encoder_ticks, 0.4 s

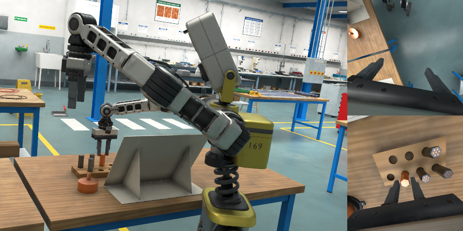R joints 81 61 -95 68 -89 77 -112, 490 -457 90, 0 0 -100, 87 49 0, 30. L joints 122 31 -93 61 -72 115 -147, 503 234 448, 0 0 -100, 0 100 0, 110. Torso joints 485. Base. Camera 302 1314 637, -7 -98 -18, -99 5 12
2975,2743,968,2825,1032,2924,770,30,3436,2402,992,2739,1230,3357,376,110,485,0,0,2048

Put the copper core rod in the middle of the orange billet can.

2975,2743,968,2825,1032,2923,770,0,3436,2402,992,2739,1230,3357,376,110,485,0,0,2048
